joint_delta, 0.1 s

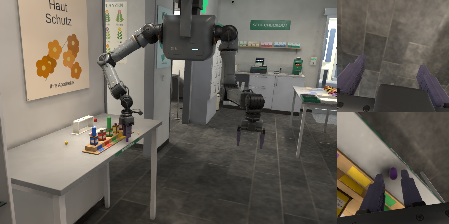R joints 25 56 -72 101 -54 -37 153, 288 -296 926, -1 0 -100, 59 81 0, 30. L joints 11 4 22 87 -1 -98 -22, 465 420 1026, 0 0 -100, 0 -100 0, 94. Torso joints 696. Base. Camera 1745 386 1473, -93 -27 -24, -29 96 3

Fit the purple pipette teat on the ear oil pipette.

R488480493458538503463500 B500500500
